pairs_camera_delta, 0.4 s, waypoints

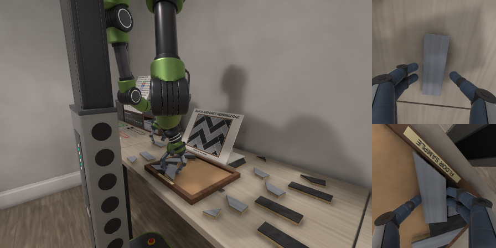R -71 219 854, -22 95 22, -97 -24 4, 46, tips 0 -32 145, 12 31 147, -12 31 147. L -206 120 1301, 4 97 23, -76 18 -62, 59, tips 0 39 146, 12 -38 147, -12 -38 147. Base. Camera 1235, -1 -98 -21

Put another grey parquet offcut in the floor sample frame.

R: position x=+0 y=-1 z=+0 grip=+15 thumb thumb_x=+0 thumb_y=-7 thumb_z=+0 index index_x=+0 index_y=+8 index_z=+0 middle middle_x=+0 middle_y=+8 middle_z=+0 | L: position x=+0 y=+0 z=+0 rotation rx=+0.9 ry=+0.1 rz=-0.4 grip=+1 thumb thumb_x=+0 thumb_y=+0 thumb_z=+0 index index_x=+0 index_y=+0 index_z=+0 middle middle_x=+0 middle_y=+0 middle_z=+0 | base forward=+0 left=+0 turn_left=+0.1
